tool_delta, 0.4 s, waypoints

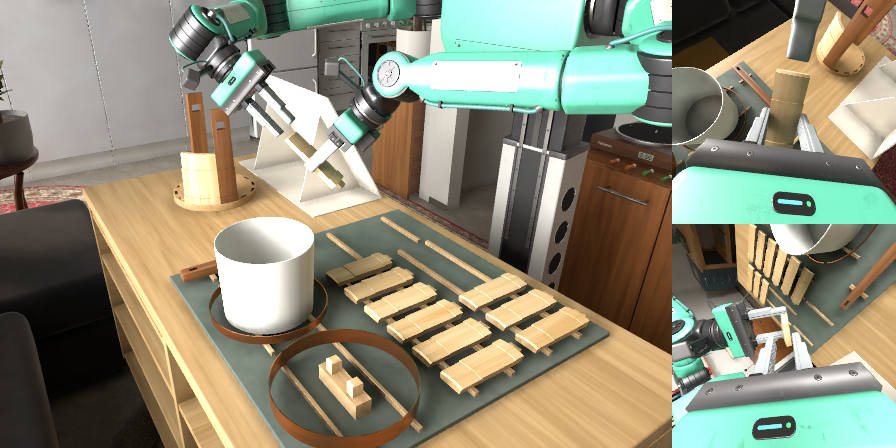R -95 273 923, 69 68 -24, -65 73 22, 24. L -32 332 902, -65 73 22, 32 0 95, 41. Base. Camera 541, 0 45 89, 100 0 0

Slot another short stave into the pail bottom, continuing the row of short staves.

R500504534 L500500500500500500490 B500500500
